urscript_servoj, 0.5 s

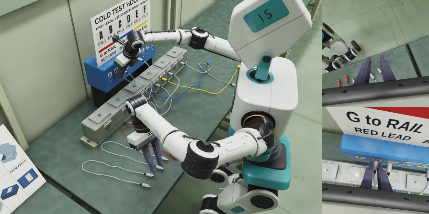R joints 101 5 -88 46 74 -86 58, 696 -103 224, 41 -14 -90, -30 -95 1, 13. L joints 129 53 -125 101 -64 105 11, 370 347 201, -32 19 -93, 50 87 0, 27. Torso joints 301. Base. Camera 185 976 1103, 19 -71 -68, -96 -28 1
servoj([1.7610, 0.0881, -1.5423, 0.7984, 1.2892, -1.5016, 1.0086]) # right
rq_move(228) # right
servoj([2.2580, 0.9167, -2.1841, 1.7634, -1.1194, 1.8409, 0.1855]) # left
rq_move(201) # left
set_torso([0.301])
set_base([0.000, 0.000, 0.0000])

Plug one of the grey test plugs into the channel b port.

servoj([1.7610, 0.1107, -1.5452, 0.8562, 1.2767, -1.5051, 1.0425]) # right
rq_move(200) # right
servoj([2.2590, 0.9173, -2.1840, 1.7645, -1.1191, 1.8412, 0.1863]) # left
set_base([0.000, 0.000, 0.0002])
